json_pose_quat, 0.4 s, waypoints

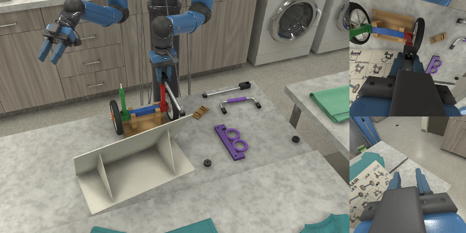R 527 -445 412, 82 -38 -43, -42 -91 0, 40. L 460 -46 251, 1 1 -100, -24 97 0, 27. Base. Camera 1556 -111 1062, -73 7 -68, 10 100 0
{"right": {"position": [0.527, -0.445, 0.412], "rotation": [0.116, 0.824, -0.184, 0.523], "gripper": 0.040}, "left": {"position": [0.460, -0.046, 0.251], "rotation": [0.003, -0.118, 0.993, 0.003], "gripper": 0.027}, "base": [0.000, 0.000, 0.000]}

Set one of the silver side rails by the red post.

{"left": {"position": [0.461, -0.045, 0.250], "rotation": [0.004, -0.119, 0.993, 0.002], "gripper": 0.014}}
